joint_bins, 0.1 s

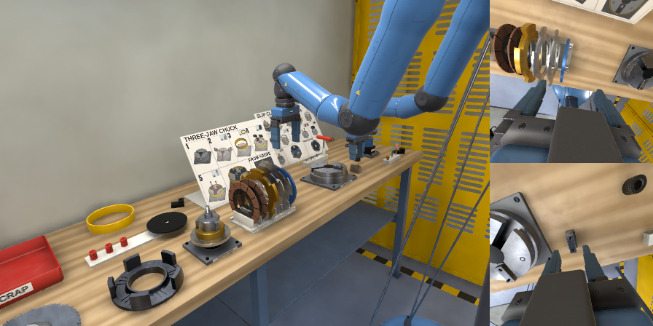R joints 17 14 71 0 -85 -8, 496 -343 79, 0 0 -100, -15 -99 0, 44. L joints -13 18 97 0 -114 13, 519 114 249, 0 0 -100, 0 -100 0, 94. Torso joints 845. Base. Camera -146 899 533, 71 -63 -33, -68 -73 -7

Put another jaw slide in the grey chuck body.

128 130 119 128 135 128 119 128 128 128 128 128 128 255 128 128 128 128
